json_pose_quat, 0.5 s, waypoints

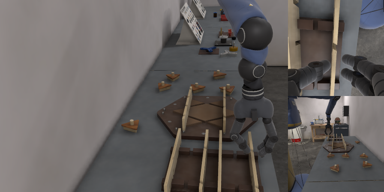R 555 307 91, -8 2 -100, -98 19 8, 20, tips 0 -22 176, 15 20 177, -15 21 178. Camera 831 1173 669, 6 -91 -40, -100 -3 -7
{"arm": {"position": [0.555, 0.307, 0.091], "rotation": [0.024, 0.634, -0.772, -0.030], "gripper": 0.020, "thumb": [0.000, -0.022, 0.176], "index": [0.015, 0.020, 0.177], "middle": [-0.015, 0.021, 0.178]}}

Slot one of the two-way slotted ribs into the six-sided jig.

{"arm": {"position": [0.557, 0.305, 0.064], "rotation": [0.023, 0.634, -0.773, -0.029], "middle": [-0.015, 0.020, 0.178]}}
